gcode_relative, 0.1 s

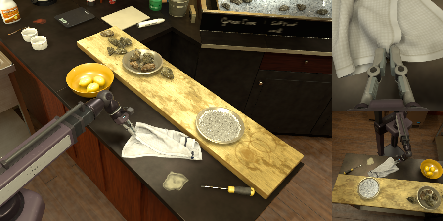R 454 -428 0, -32 -64 -70, -89 45 0, 5. Camera -454 -525 1093, 69 -3 -72, 2 -100 6

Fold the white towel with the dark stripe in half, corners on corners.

G91 G1 X-0.6 Y-0.5 Z-3.2 A1.1 B-0.6 C0.1 S0.0
